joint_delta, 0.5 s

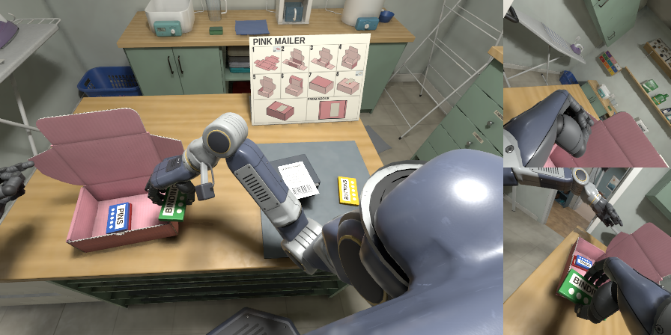R joints 13 25 -26 110 42 -95 -26, 434 -35 980, 3 13 -99, 52 85 12, 49, tips 15 14 124, 21 78 125, 4 78 125, -13 79 121, -27 75 109. L joints 51 27 -40 91 73 -45 43, 610 197 1077, 40 -91 -6, -90 -41 12, 0, tips 21 -44 80, 17 -47 124, 6 -44 74, -10 -40 66, -23 -39 60. Torso joints 616. Base. Head -32 52. Camera 97 -40 1470, 52 -33 -79, -53 -85 0

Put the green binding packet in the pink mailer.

R390645462235526597417485t501517497i500491499m500494499r500499500l500500500 L501499500501500499500500t501499500i500499500m500500500r500500500l500500500 B500500500 E500500
